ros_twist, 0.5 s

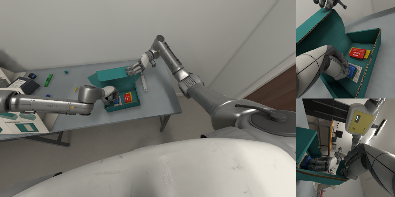R 611 -11 208, -2 96 -29, -93 9 36, 16, tips 16 37 133, 24 69 135, 7 69 135, -11 65 131. L 536 121 49, 1 -1 -100, -82 58 -1, 1, tips 18 -43 132, 24 -60 134, 6 -62 134, -11 -65 131. Base. Head -13 58. Camera 121 -16 649, 52 -12 -85, -23 -97 0

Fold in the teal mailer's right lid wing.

right_twist: {linear: {x: 0.001, y: 0.000, z: 0.017}, angular: {x: 0.15, y: 0.51, z: -0.06}}
right_gripper: {position: 0.016}
right_thumb: {thumb_x: 0.002, thumb_y: -0.002, thumb_z: -0.002}
right_index: {index_x: 0.000, index_y: 0.003, index_z: 0.000}
right_middle: {middle_x: 0.000, middle_y: 0.000, middle_z: 0.000}
right_ring: {ring_x: 0.000, ring_y: -0.003, ring_z: 0.000}
left_twist: {linear: {x: 0.000, y: 0.000, z: 0.000}, angular: {x: 0.00, y: 0.00, z: 0.00}}
left_gripper: {position: 0.010}
left_thumb: {thumb_x: 0.000, thumb_y: 0.000, thumb_z: 0.000}
left_index: {index_x: 0.000, index_y: 0.000, index_z: 0.000}
left_middle: {middle_x: 0.000, middle_y: 0.000, middle_z: 0.000}
left_ring: {ring_x: 0.000, ring_y: 0.000, ring_z: 0.000}
cmd_vel: {linear: {x: 0.000, y: 0.000}, angular: {z: 0.000}}
head: {pan: 0.00, tilt: 0.00}
